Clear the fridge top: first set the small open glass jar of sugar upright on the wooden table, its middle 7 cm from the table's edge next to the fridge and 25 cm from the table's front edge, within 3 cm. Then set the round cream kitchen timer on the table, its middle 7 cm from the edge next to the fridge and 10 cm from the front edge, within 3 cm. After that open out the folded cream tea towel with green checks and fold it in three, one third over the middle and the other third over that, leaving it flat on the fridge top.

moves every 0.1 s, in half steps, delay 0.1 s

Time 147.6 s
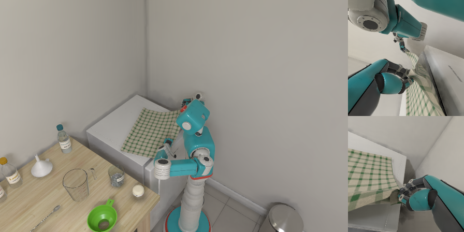C541 R533802618459588475440494579000t511528580i514538582m503539582r492535581l482536572e556804573 L511802526496585553462548421000t509471580i513462583m503466582r491468580l482467572e502758445

R511508495 L510508496497500492500
R503502498500498500500
hold
hold
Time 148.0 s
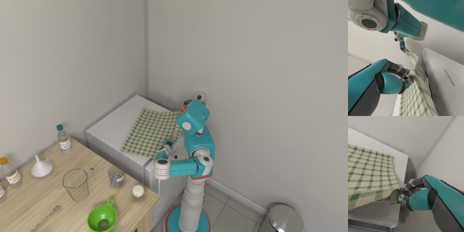C541 R535803617461588475437495578000t511528580i514538582m503539582r492535581l482536572e559804571 L512804525501586551465548420000t509471580i513462583m503466582r491468580l482467572e502759446

R503498498
hold
hold
L501498502
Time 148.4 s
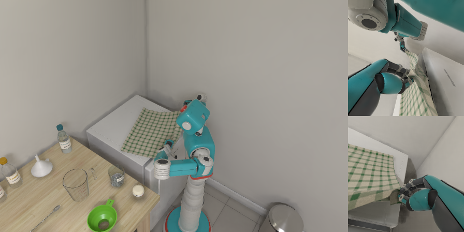C541 R535803617461588474437495578000t511528580i514538582m503539582r492535581l482536572e559804571 L512804525501586551465548420000t509471580i513462583m503466582r491468580l482467572e502759446

hold
hold
hold
hold
hold
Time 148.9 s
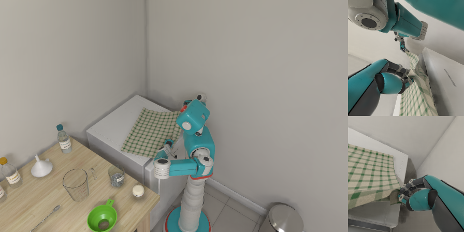C541 R535803617461588474438495578000t511528580i514538582m503539582r492535581l482536572e559804571 L512804526501586551465548420000t509471580i513462583m503466582r491468580l482467572e502759446

hold
hold
hold
R505504497 L503506498
R508512497e511504491 L507512496
